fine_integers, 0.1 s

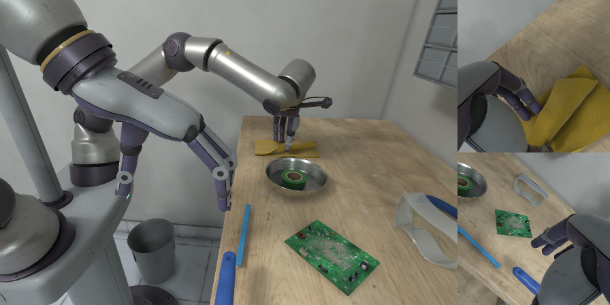R 382 -278 188, 0 0 -100, 100 2 0, 106, tips 16 -12 136, 28 115 137, 5 116 138, -18 116 134. L 632 168 32, -1 0 -100, -9 -100 0, 42, tips 17 -22 136, 25 -81 138, 5 -81 138, -14 -81 134. Camera 453 -533 372, 0 88 -47, 100 0 0
38152,-27839,18809,-21953,-22429,56,10560,1641,-1217,13572,2838,11472,13732,550,11577,13785,-1762,11581,13387,63184,16837,3153,31347,-1468,-98,4224,1655,-2188,13636,2511,-8051,13827,550,-8073,13770,-1445,-8074,13367

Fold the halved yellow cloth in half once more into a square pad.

38141,-27829,18812,-21954,-22429,54,10560,1639,-1213,13572,2838,11469,13733,550,11575,13786,-1762,11577,13388,63304,16815,5405,31340,-1606,-90,4204,1663,-2200,13638,2505,-8047,13781,550,-8081,13765,-1427,-8077,13375
